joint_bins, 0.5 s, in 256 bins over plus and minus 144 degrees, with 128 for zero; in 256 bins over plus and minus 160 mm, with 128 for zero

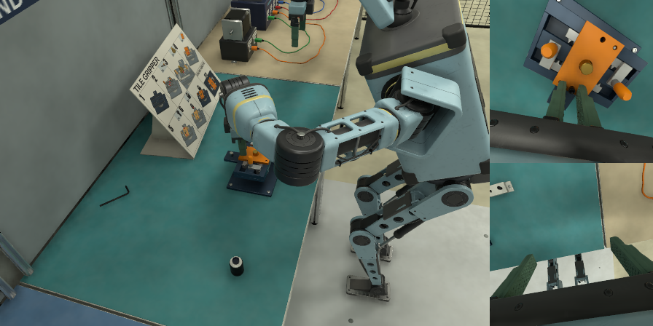R joints 139 36 -82 112 -65 103 -101, 409 -139 255, 0 0 -100, 0 -100 0, 110. L joints 131 54 -103 107 98 -85 69, 488 276 92, -1 -1 -100, -28 96 -1, 17. Torso joints 403. Base. Camera 176 1073 880, 26 -66 -70, -95 -30 -7

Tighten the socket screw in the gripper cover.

129 128 128 128 129 129 128 255 132 127 125 128 129 129 182 39 123 128 128 128
